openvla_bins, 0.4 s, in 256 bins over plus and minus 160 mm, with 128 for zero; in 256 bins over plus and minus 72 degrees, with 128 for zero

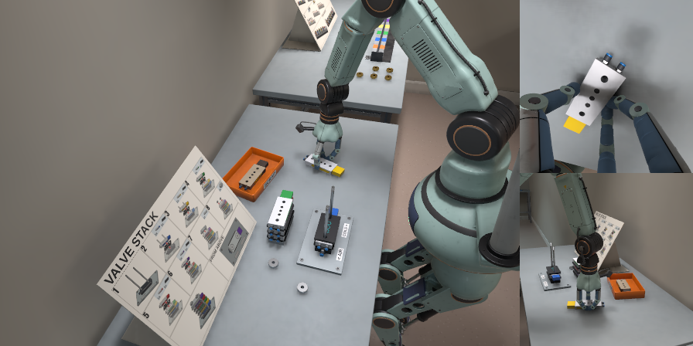R 218 -49 1299, 0 79 61, 58 -50 64, 25, tips 0 -49 146, 4 5 146, -5 4 146. Base. Camera 887, -6 -73 -68

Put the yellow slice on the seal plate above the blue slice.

124 99 97 128 126 125 77 128 128 128 128 128 128 129 128 128 128 128 128
